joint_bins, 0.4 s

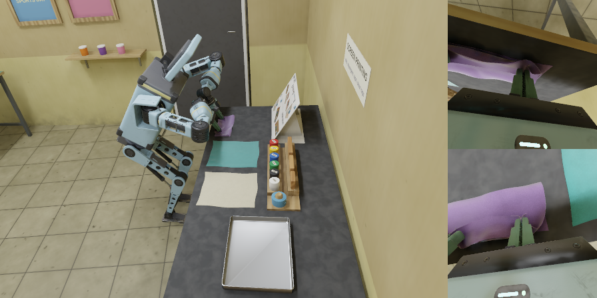R joints 116 28 -90 135 54 -100 104, 427 -80 25, 50 0 -87, -1 -100 -1, 3. L joints 139 22 -111 134 -118 80 -64, 430 69 25, 49 -1 -87, 1 100 -1, 3. Torso joints 306. Base. Camera 759 -1808 1112, -14 80 -58, 99 12 -9

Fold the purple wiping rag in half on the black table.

134 128 134 123 135 126 121 11 135 131 132 125 134 129 120 13 128 128 128 128
